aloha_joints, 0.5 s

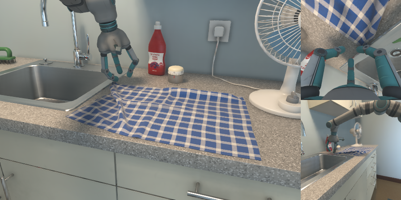R joints -11 45 9 54 -9 57 -80, 817 45 948, 30 -8 -95, -7 99 -11, 42, tips 0 -31 179, 26 15 179, -27 16 179. Camera 11 -316 1202, 88 26 -39, 29 -96 1
[-0.189, 0.779, 0.149, 0.936, -0.161, 1.003, -1.401, 0.23, 0.000, -0.031, 0.179, 0.026, 0.015, 0.179, -0.027, 0.016, 0.179]

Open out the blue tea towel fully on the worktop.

[-0.198, 0.673, 0.151, 1.013, -0.123, 1.128, -1.219, 0.23, 0.000, -0.031, 0.178, 0.027, 0.016, 0.179, -0.026, 0.015, 0.179]
